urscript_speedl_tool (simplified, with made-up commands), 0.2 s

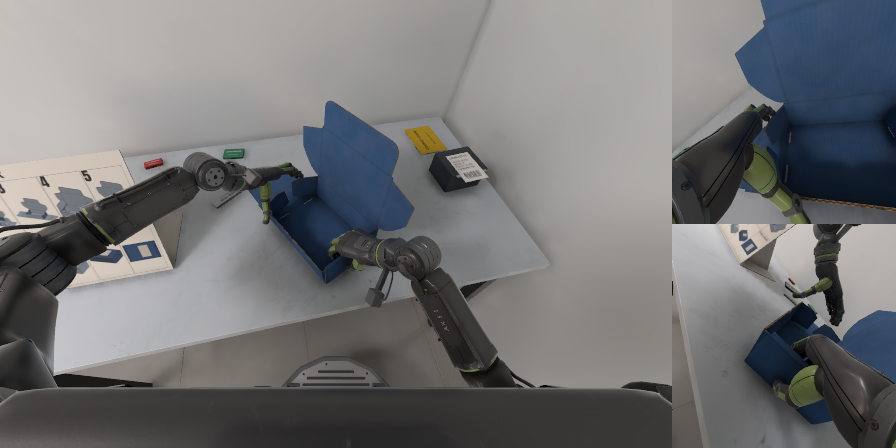R 23 585 288, -17 98 12, -78 -21 59, 24, tips 16 35 123, 20 76 125, 4 72 125, -12 68 122, -28 70 109. L -134 535 449, 35 93 -10, -43 6 -90, 96, tips 15 36 106, 22 -130 107, 4 -130 109, -12 -131 104, -30 -124 85. Base. Head 0 55. Camera 1418, 0 82 57, 100 0 0

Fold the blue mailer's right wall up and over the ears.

right: speedl(in_tool([0.000, 0.000, 0.000, 0.00, 0.00, 0.00]), a=5)
right: rq_move(194)
right: set_thumb([-0.002, -0.033, 0.005])
right: set_index([0.008, -0.022, 0.002])
right: set_middle([0.000, 0.000, 0.000])
right: set_ring([0.000, 0.000, 0.000])
right: set_little([0.000, 0.000, 0.000])
left: speedl(in_tool([-0.001, -0.004, 0.004, -0.02, 0.08, 0.00]), a=5)
left: rq_move(0)
left: set_thumb([0.000, 0.000, 0.000])
left: set_index([0.000, 0.000, 0.000])
left: set_middle([0.000, 0.000, 0.000])
left: set_ring([0.000, 0.000, 0.000])
left: set_little([0.000, 0.000, 0.000])
set_base([0.000, 0.000, 0.00])
set_head([0.00, 0.00])
